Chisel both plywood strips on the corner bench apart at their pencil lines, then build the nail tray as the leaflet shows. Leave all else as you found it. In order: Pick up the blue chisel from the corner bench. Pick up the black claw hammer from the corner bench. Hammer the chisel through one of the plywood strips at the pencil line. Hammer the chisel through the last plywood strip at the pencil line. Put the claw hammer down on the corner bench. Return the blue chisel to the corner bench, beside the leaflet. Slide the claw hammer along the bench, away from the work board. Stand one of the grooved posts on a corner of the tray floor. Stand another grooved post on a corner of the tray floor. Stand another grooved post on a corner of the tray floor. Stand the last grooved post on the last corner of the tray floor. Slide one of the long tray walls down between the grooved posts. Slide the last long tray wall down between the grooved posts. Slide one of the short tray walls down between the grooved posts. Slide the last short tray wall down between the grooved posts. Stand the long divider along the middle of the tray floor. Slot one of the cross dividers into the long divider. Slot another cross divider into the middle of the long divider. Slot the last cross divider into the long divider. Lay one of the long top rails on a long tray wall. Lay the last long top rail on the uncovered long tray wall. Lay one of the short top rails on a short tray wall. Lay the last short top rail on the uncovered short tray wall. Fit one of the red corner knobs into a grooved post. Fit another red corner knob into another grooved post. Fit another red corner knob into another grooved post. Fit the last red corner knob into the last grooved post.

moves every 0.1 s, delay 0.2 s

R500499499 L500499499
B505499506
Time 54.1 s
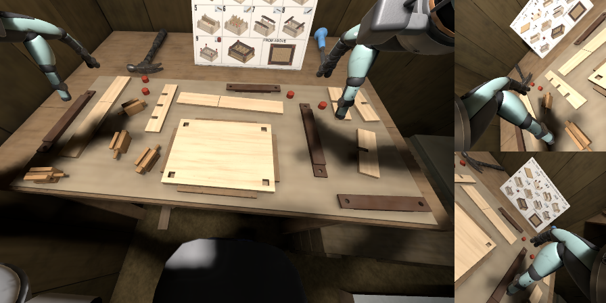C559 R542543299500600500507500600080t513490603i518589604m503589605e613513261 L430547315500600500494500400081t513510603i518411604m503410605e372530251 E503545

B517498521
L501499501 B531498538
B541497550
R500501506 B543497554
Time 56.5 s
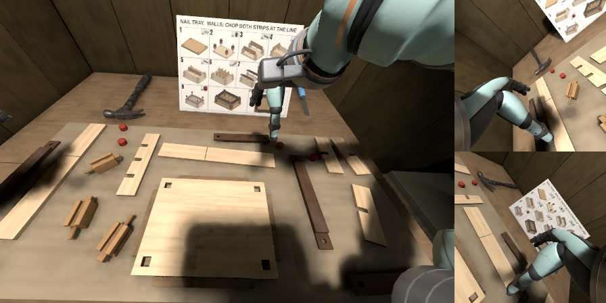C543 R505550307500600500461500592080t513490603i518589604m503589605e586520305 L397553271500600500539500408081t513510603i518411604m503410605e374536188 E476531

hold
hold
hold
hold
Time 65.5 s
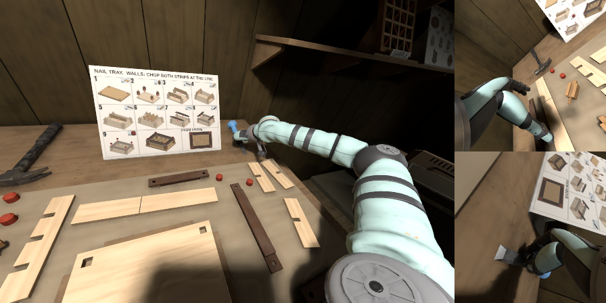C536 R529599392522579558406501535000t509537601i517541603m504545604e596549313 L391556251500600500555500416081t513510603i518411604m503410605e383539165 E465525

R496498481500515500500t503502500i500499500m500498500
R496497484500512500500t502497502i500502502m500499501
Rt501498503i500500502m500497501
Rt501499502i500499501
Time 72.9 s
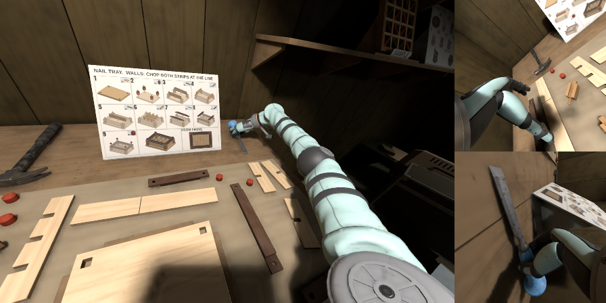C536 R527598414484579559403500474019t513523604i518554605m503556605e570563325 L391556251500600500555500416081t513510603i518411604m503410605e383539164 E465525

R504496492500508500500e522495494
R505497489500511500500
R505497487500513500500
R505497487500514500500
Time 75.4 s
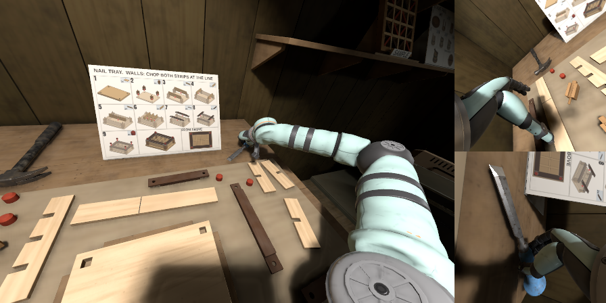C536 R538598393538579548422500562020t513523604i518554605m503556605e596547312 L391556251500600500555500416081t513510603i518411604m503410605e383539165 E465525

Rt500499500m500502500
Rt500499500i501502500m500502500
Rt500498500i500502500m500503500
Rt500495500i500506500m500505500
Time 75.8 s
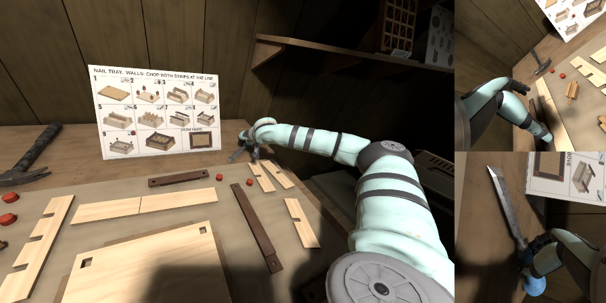C536 R538598393538579548422500562024t513521605i519556605m503558605e596547312 L391556251500600500555500416081t513510603i518411604m503410605e383539165 E465525

Rt500489500i499513500m500510500
Rm500509500
R501499499i499507500
Rm500503500
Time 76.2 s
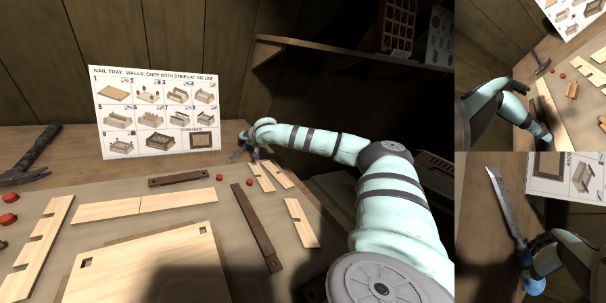C536 R538598393538579548422500562044t513511605i518569605m503568605e596547312 L391556251500600500555500416081t513510603i518411604m503410605e383539165 E465525

hold
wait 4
R500497499
R500493499
R501488499
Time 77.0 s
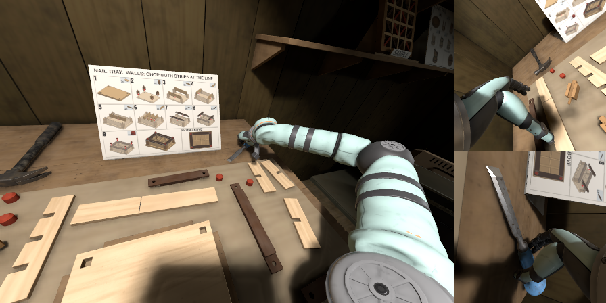C536 R538598393538579548422500562047t513510605i517569605m503570605e596547312 L391556251500600500555500416081t513510603i518411604m503410605e383539165 E465525

R502483500498500502500
R503480502495500505500
R505485505491501508500
R506492507487501510500
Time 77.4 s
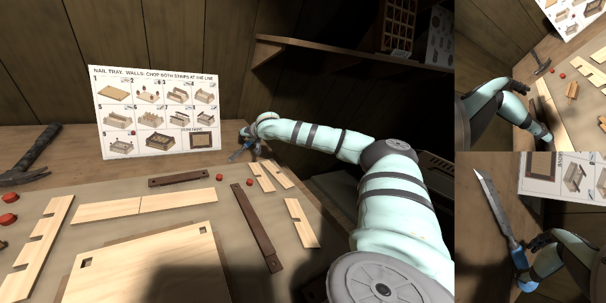C536 R539592393536582545422500562047t513510605i517569605m503570605e597545311 L391556251500600500555500416081t513510603i518411604m503410605e383539165 E465525

R506495508486500512500
R507496508486500512500
R508496508486501512500
R508497508486501512500
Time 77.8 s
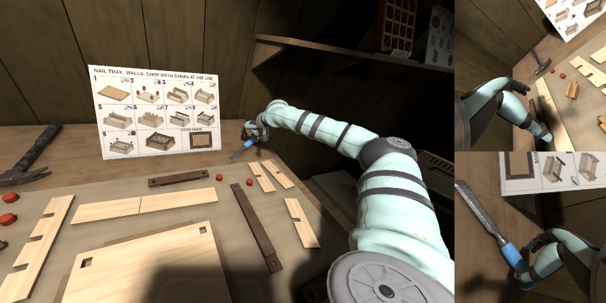C536 R541590396521594527422500563047t513510605i517569605m503570605e595545313 L391556251500600500555500416081t513510603i518411604m503410605e383539165 E465525

R507497507486501512500
R506498506487501511500
R504497505491500509500
R503498502495500506500
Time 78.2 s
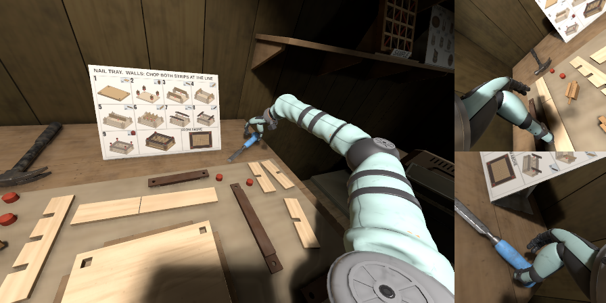C536 R544590400502600504423499564047t513510605i517569605m503570605e590548316 L391556251500600500555500416081t513510603i518411604m503410605e383539164 E465525

hold
R500498499
R500498499500500500500
hold
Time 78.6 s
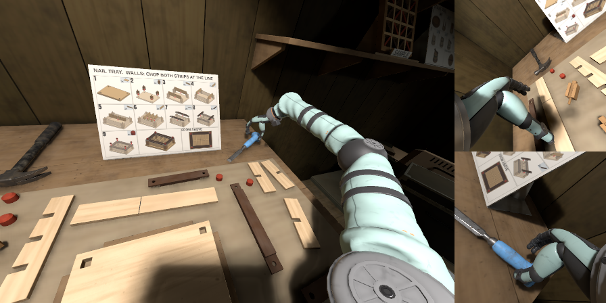C536 R544590400498600501423498564047t513510605i517569605m503570605e588550317 L391555251500600500555500416081t513510603i518411604m503410605e383539164 E465525

hold
hold
hold
R500503498500498500500
R500510498500497499500e495504504
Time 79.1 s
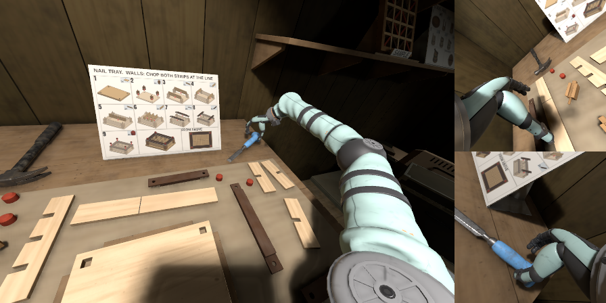C536 R544590400498600501423498564047t513510605i517569605m503570605e588550318 L391556251500600500555500416081t513510603i518411604m503410605e383539164 E465525

R501516499500498499500e495504504
R501517499
R500515498
R500511498
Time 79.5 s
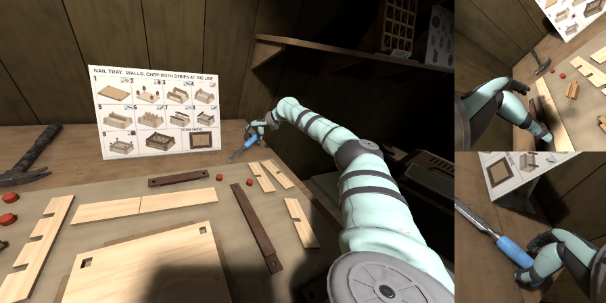C536 R544597400499600501421499562047t513510605i517569605m503570605e588552318 L391556251500600500555500416081t513510603i518411604m503410605e383539164 E465525

R500505499
hold
hold
hold
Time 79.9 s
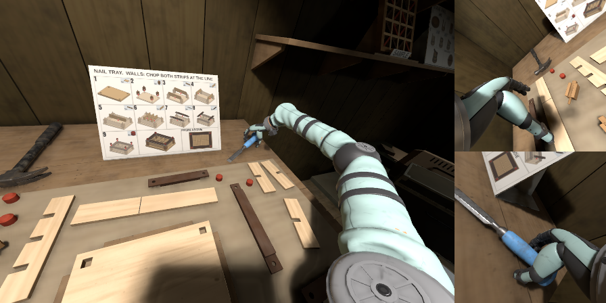C536 R544600400499600501421499562047t513509605i517569605m503570605e587553318 L391556251500600500555500416081t513510603i518411604m503410605e383539165 E465525

Rt500506500i500495500m500495500
hold
Ri500495500m500495500
Rt500505500i500495500m500495500
Rt500505500i500495500m500495500
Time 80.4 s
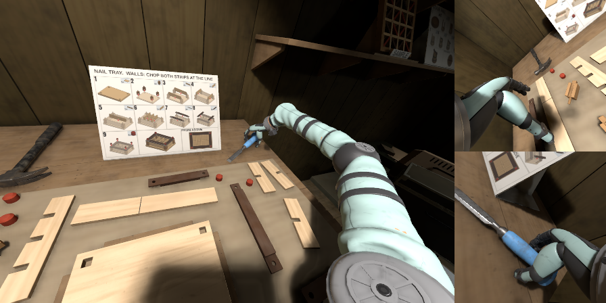C536 R544600400499600501421499562040t513512605i517565605m503565605e587553318 L391556251500600500555500416081t513510603i518411604m503410605e383539165 E465525

Ri500495500m500495500
Rt500505500i500494500m500495500
Rt500505500i500494500m500495500
Rt500506500i500494500m500495500
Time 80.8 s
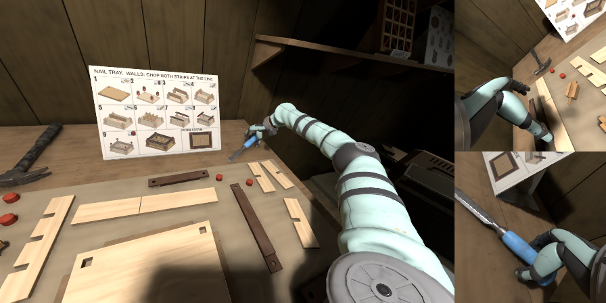C536 R544600400500600501421499562032t513514605i517559605m503559605e587553319 L391556251500600500555500416081t513510603i518411604m503410605e383539165 E465525

Rt500506500i500494500m500495500
Rt500507500i500494500m500495500
Rt500507500i500499500m500495500
Rt500508500m500495500
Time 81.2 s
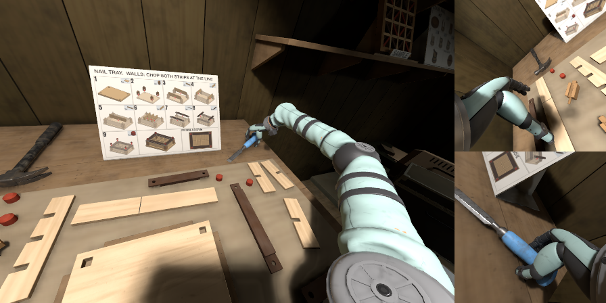C536 R544600400500600501421499562023t513517605i517552606m503553605e587553319 L391556251500600500555500416081t513510603i518411604m503410605e383539165 E465525

Rt500509499m500495500
Rt500510499m500495500
Rt500509499m500494500
Rt500503499m500494499
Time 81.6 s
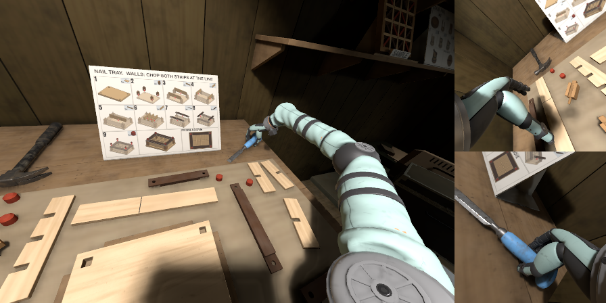C536 R544600400499600501421499562015t513523605i517552606m503548606e587553319 L391556251500600500555500416081t513510603i518411604m503410605e383539165 E465525

Rt501513496i500492497m500496497
Rt502523491i500485494m501493495
Rt504532485i499480491m501490493
Rt503527487m501491495
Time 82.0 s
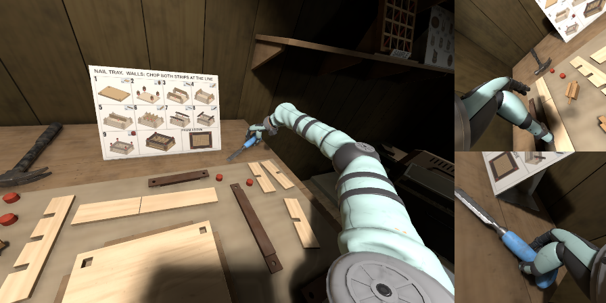C536 R544600400499600501421499562001t513532603i518548604m504543603e587553318 L391556251500600500555500416081t513510603i518411604m503410605e383539165 E465525

Rt503518491
Rt503517492i496487494
hold
hold
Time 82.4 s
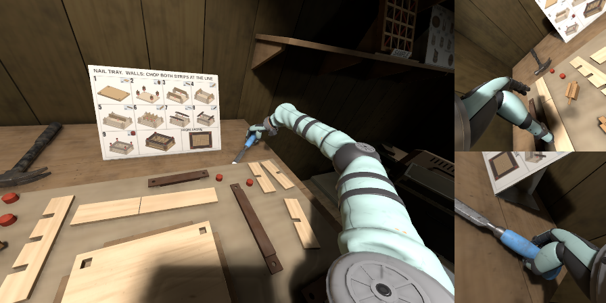C536 R544600400499600501422499562000t513535601i521545603m504541602e588553318 L391556251500600500555500416081t513510603i518411604m503410605e383539164 E465525

hold
hold
hold
hold
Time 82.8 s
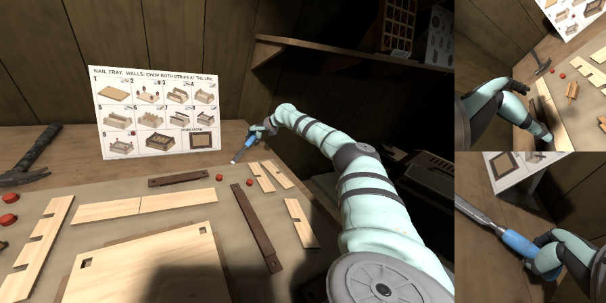C536 R544600400499600501421499562000t513535601i518546603m504541602e588553318 L391556251500600500555500416081t513510603i518411604m503410605e383539164 E465525

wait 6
Rt504518492i499485493m500495498
hold
hold
Rt498489500i502487493m500492493
Rt497483501
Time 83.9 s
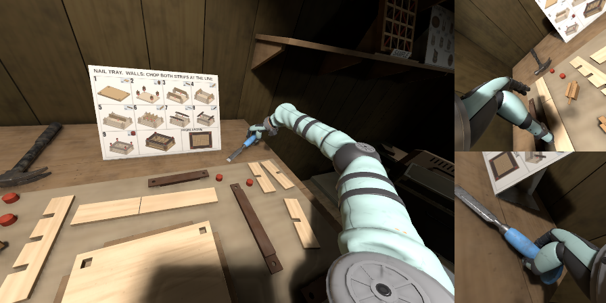C536 R544600400499600501421499562000t513535602i515546603m504540602e588553318 L391556251500600500555500416081t513510603i518411604m503410605e383539164 E465525

Rt497482501
Rt498483501i497494496m500496497
Rt499487500i497495496
Ri497495496m500498498
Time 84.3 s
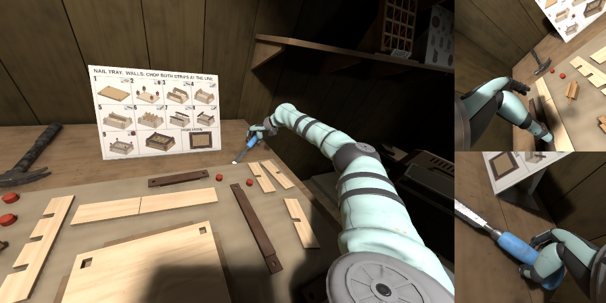C536 R544600400499600501421499562004t511517603i518534597m504533596e588553318 L391556251500600500555500416081t513510603i518411604m503410605e383539164 E465525

Rt501495500i497495496m500497497
hold
hold
Rt503516500i500499497m500497495
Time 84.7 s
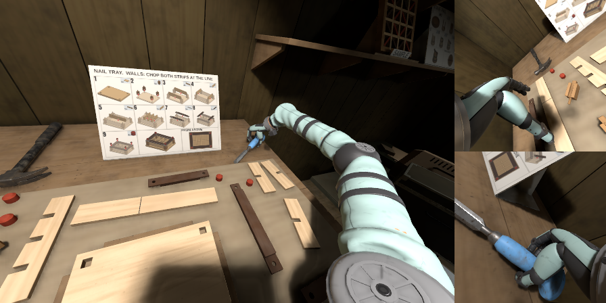C536 R544600400499600501421499562010t510507603i516530594m504530594e588553318 L391556251500600500555500416081t513510603i518411604m503410605e383539164 E465525

Rt504521499m500497494
Rt505524498
Rt504522496i499498497
Rt502513496i500499498m500499498
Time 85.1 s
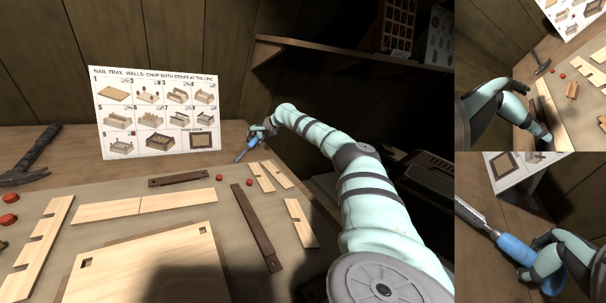C536 R544600400499600501421499562000t514525603i516531592m504528588e587553318 L391556251500600500555500416081t513510603i518411604m503410605e383539165 E465525

Rt501505498m500499498
Rt499497498m500499497
Rt498493500
Rt499493500
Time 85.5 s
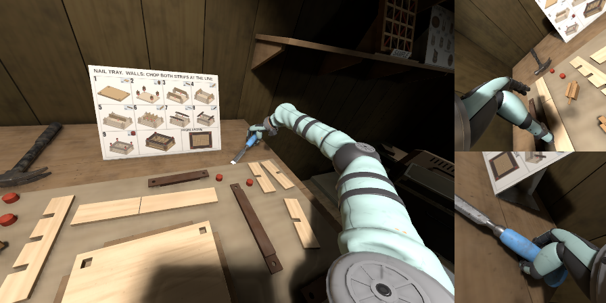C536 R544600400499600501421499562000t514525602i516532591m504527587e587553318 L391556251500600500555500416081t513510603i518411604m503410605e383539164 E465525

Rt499495501
Ri500499499
Ri500499498
Rt497502499i500497495m500500496
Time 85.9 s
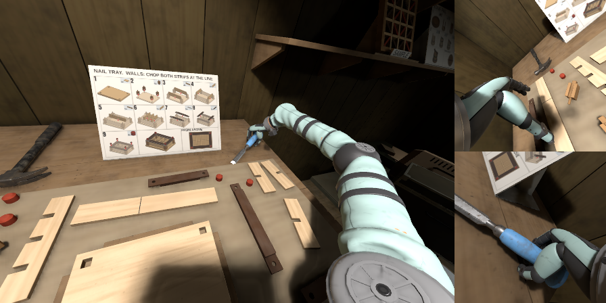C536 R544600400499600501421499562000t513518602i516530590m504527586e588553318 L391556251500600500555500416081t513510603i518411604m503410605e383539164 E465525

Rt496497499i500496494m500497493
Rt497497499i500494492
Rt500500499i500493490m500498496
Rt503503500i500493490m500499497
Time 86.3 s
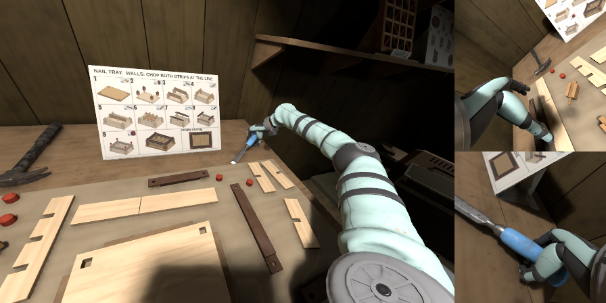C536 R544600400499600501421499562000t509517602i516527585m504525580e588553318 L391556251500600500555500416081t513510603i518411604m503410605e383539164 E465525

Ri500495491
Rt503503500i500498494
hold
Rt501501500
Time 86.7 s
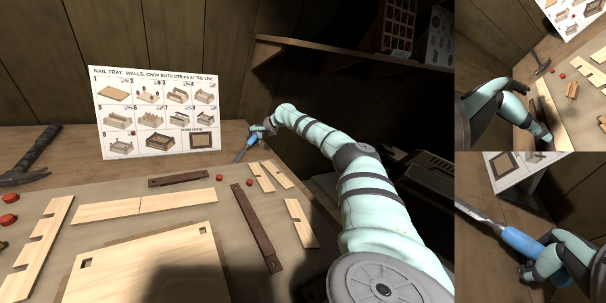C536 R544600400499600501421499562000t512520601i516521575m504524577e588553318 L391556251500600500555500416081t513510603i518411604m503410605e383539164 E465525

hold
hold
Ri500503498m500500494
Rm500499493
Rm500499494
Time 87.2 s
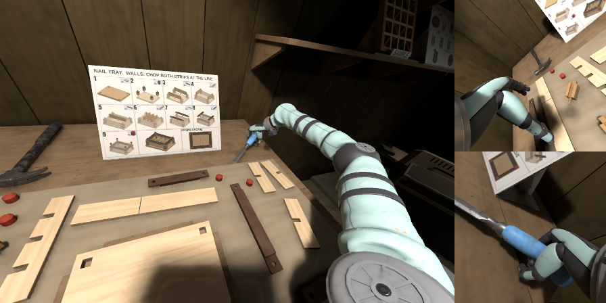C536 R544600400499600501421499562000t513520601i516521574m504524576e588553318 L391556251500600500555500416081t513510603i518411604m503410605e383539164 E465525

Rm500500494
Rm500501495
Rm500502496
Rm500502496
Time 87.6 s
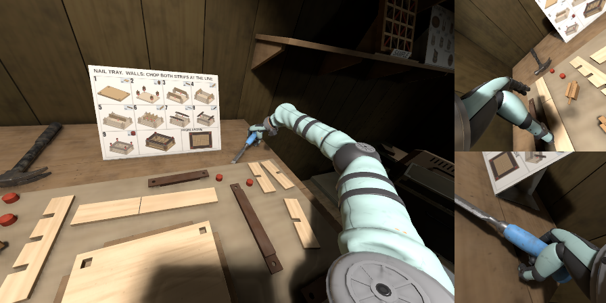C536 R544600400499600501421499562000t513520601i516524573m504523568e588553318 L391556251500600500555500416081t513510603i518411604m503410605e383539164 E465525

Ri500501499m501502496
Rm501502496
Rm501502496
Ri500501499m500502496
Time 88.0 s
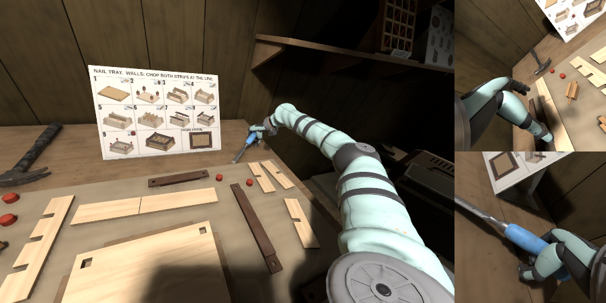C536 R544600400499600501421499562000t513521601i516525572m505526564e588553318 L391556251500600500555500416081t513510603i518411604m503410605e383539164 E465525

Ri500501499m500502496
Ri500500495m499502496
Ri499500494m499502496
Ri499499493m499503496
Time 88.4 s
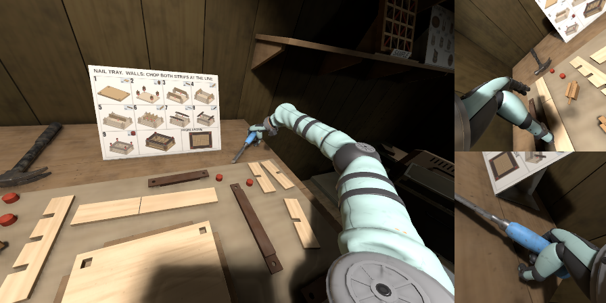C536 R544600400499600501421499562000t513521601i516526571m505528560e588553318 L391556251500600500555500416081t513510603i518411604m503410605e383539164 E465525

Ri499500494
Ri500500494m500503497
Rm501503498
Ri500500496m501504498
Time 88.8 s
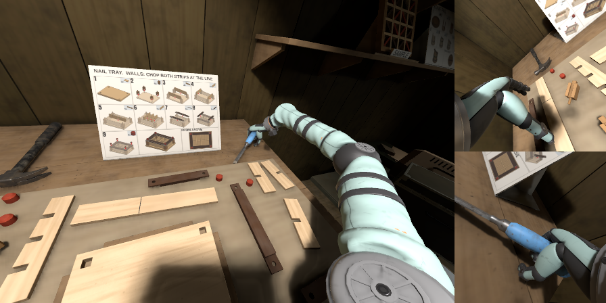C536 R544600400499600501421499562000t513521601i515526564m504528558e588553318 L391556251500600500555500416081t513510603i518411604m503410605e383539164 E465525

hold
hold
hold
Rt494500499i501503497m500503497
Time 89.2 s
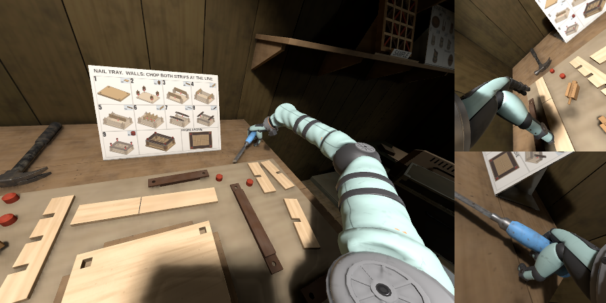C536 R544600400499600501421499562000t513521601i516527563m505529558e588553318 L391556251500600500555500416081t513510603i518411604m503410605e383539164 E465525

hold
hold
Ri500501498m500503497
Rt500501500
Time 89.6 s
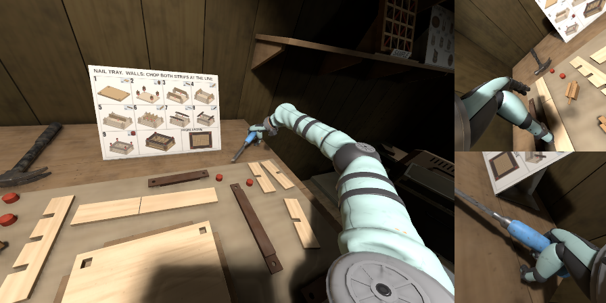C536 R544600400499600501421499562000t507521601i516529563m505529558e588553318 L391556251500600500555500416081t513510603i518411604m503410605e383539164 E465525

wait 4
R500494498
R500489498
R500481498
R500475498
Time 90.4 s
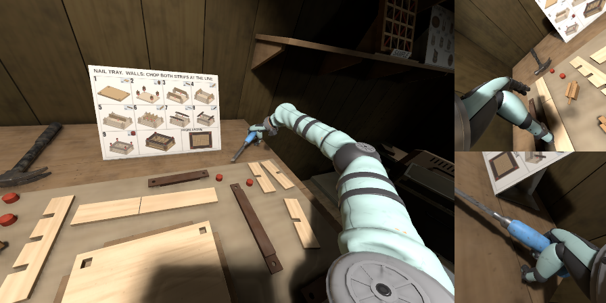C536 R544599400499600501421499562000t508522601i516529563m505529558e588552318 L391556251500600500555500416081t513510603i518411604m503410605e383539164 E465525

R502470492
R503468485
R497467477503498498500
R489468471506497495500
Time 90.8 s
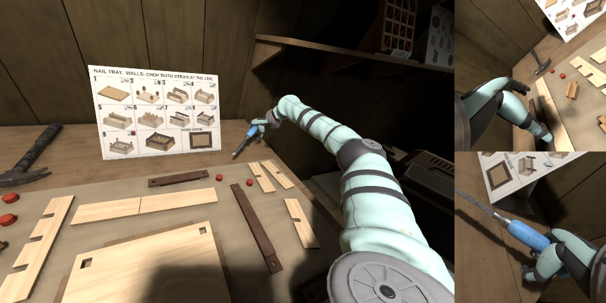C536 R545589398499600501421499562000t508522601i516529563m505529558e591547316 L391556251500600500555500416081t513510603i518411604m503410605e383539164 E465525

R478469470510495492500
R468470472513494491500
R464472474514494491500
R464473474514493491500
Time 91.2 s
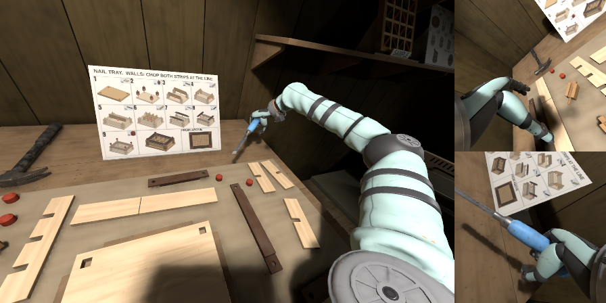C536 R538576388508599514418499557000t508522601i516529563m505529558e596540310 L391556251500600500555500416081t513510603i518411604m503410605e383539165 E465525

R466475474514492493500
R469477475515492495500
R470478476516491496500
R470479477516491496500
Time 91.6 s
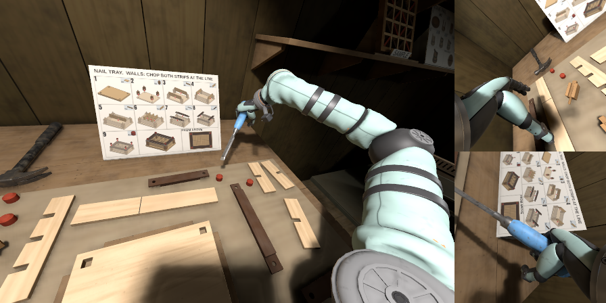C536 R521564377518590540412497547000t508522601i516529563m505529558e596537310 L391556251500600500555500416081t513510603i518411604m503410605e383539165 E465525

R471481477516491497500
R471482477516490498500e492498505
R473483478515489500500
R474484479515489501500
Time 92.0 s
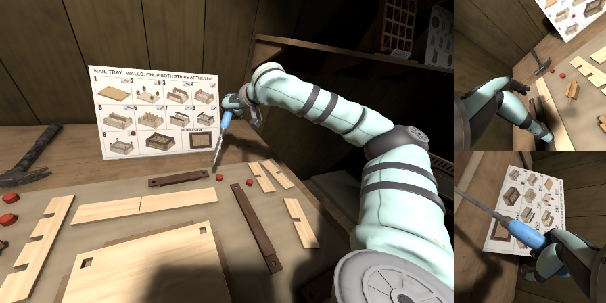C536 R508556368515576563406492532000t508522601i516529563m505529558e593536312 L391556251500600500555500416081t513510603i518411604m503410605e383539165 E465525

R475486480515489501500
R475487480514488501500
R475487480514487501500
R475487480514487501500
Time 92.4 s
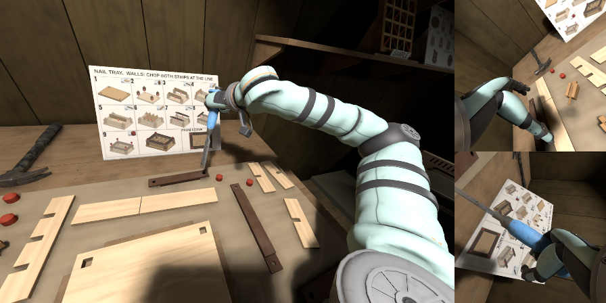C536 R497550361504562579402486516000t508522601i516529563m505529558e590537315 L391556251500600500555500416081t513510603i518411604m503410605e383539165 E465525

R476488481514487502500
R477489482513487503500
R478490482512486502500
R478491482512485502500
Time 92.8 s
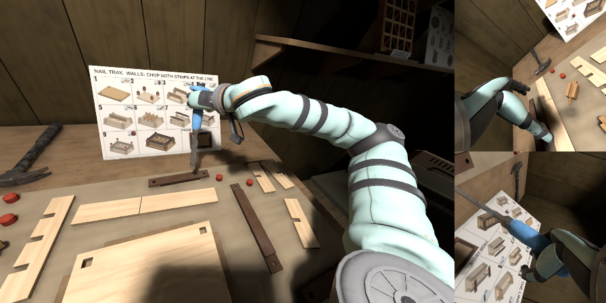C536 R485545353487544589402484493000t508522601i516529563m505529558e586540317 L391556251500600500555500416081t513510603i518411604m503410605e383539165 E465525

R479491483512486503500
R480491485511487503500
R485493488508490501500
R492495492505494501500
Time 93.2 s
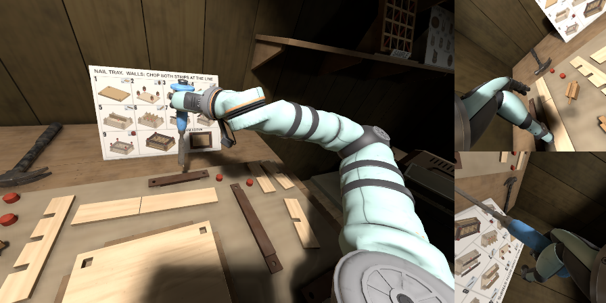C536 R475540346467526591406484470000t508522601i516529563m505529558e583543320 L391556251500600500555500416081t513510603i518411604m503410605e383539165 E465525

R497497496503497501500
R500498498
hold
hold
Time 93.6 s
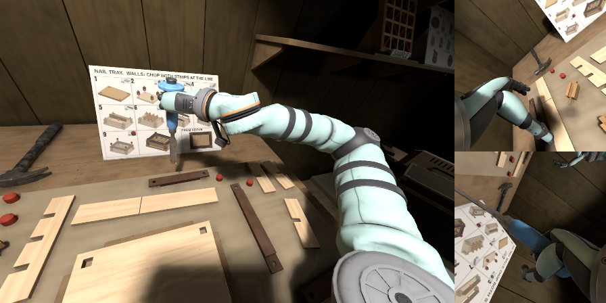C536 R471539343459519589409485462000t508522601i516529563m505529558e582544320 L391556251500600500555500416081t513510603i518411604m503410605e383539165 E465525

hold
hold
R501499500
hold
R501498500
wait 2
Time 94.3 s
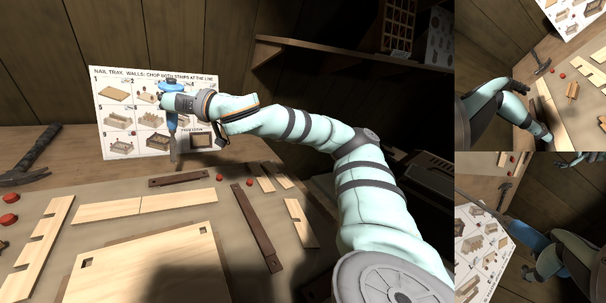C536 R471539344459519589409485462000t508522601i516529563m505529558e582544320 L391556251500600500555500416081t513510603i518411604m503410605e383539165 E465525

B500500499
B500501492
B500504479
B500506464
B500508451
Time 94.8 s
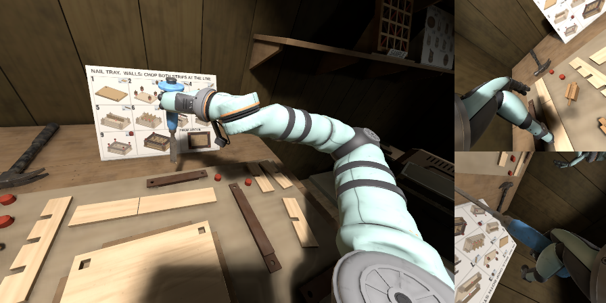C536 R471539344459519589409485462000t508522601i516529563m505529558e582544320 L391556251500600500555500416081t513510603i518411604m503410605e383539165 E465525

B500510441
B500512434
B500512430
B501512430
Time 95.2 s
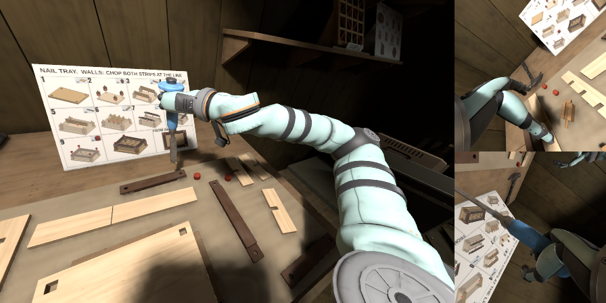C536 R471539344459519589409485462000t508522601i516529563m505529558e579544322 L391556251500600500555500416081t513510603i518411604m503410605e384539161 E465525

B501512433
B500510440
B500508451
B500506464
